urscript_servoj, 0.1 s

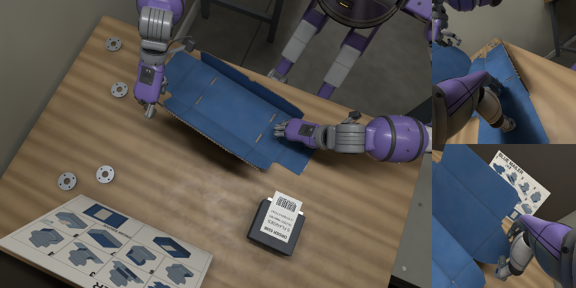R joints 92 51 -46 96 61 -77 19, 607 -250 952, 0 0 -100, 97 25 0, 27, tips 16 18 107, 16 76 108, 6 44 75, -10 40 66. L joints 78 53 -60 115 86 -61 -32, 428 95 819, -1 -3 -100, -13 99 -3, 72, tips 15 -8 125, 21 -102 125, 4 -89 125, -12 -87 122. Torso joints 368. Base. Camera 818 95 1792, -23 -17 -96, -58 82 -1
servoj([1.6090, 0.8918, -0.7945, 1.6781, 1.0704, -1.3514, 0.3367]) # right
rq_move(183) # right
set_thumb([0.016, 0.018, 0.107]) # right
set_index([0.016, 0.076, 0.108]) # right
set_middle([0.006, 0.044, 0.075]) # right
set_ring([-0.010, 0.040, 0.066]) # right
servoj([1.3684, 0.9201, -1.0528, 2.0017, 1.4939, -1.0622, -0.5633]) # left
rq_move(63) # left
set_thumb([0.015, -0.008, 0.125]) # left
set_index([0.021, -0.102, 0.125]) # left
set_middle([0.004, -0.089, 0.125]) # left
set_ring([-0.012, -0.087, 0.122]) # left
set_torso([0.368])
set_base([0.000, 0.000, 0.0000])

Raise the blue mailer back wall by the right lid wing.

servoj([1.6085, 0.8913, -0.7952, 1.6769, 1.0696, -1.3512, 0.3362]) # right
set_middle([0.006, 0.044, 0.074]) # right
servoj([1.3473, 0.9763, -1.0298, 1.9834, 1.5310, -1.0519, -0.6058]) # left
rq_move(67) # left
set_thumb([0.015, -0.010, 0.125]) # left
set_index([0.022, -0.104, 0.125]) # left
set_middle([0.004, -0.084, 0.125]) # left
set_ring([-0.012, -0.083, 0.122]) # left
set_base([0.000, 0.000, -0.0003])
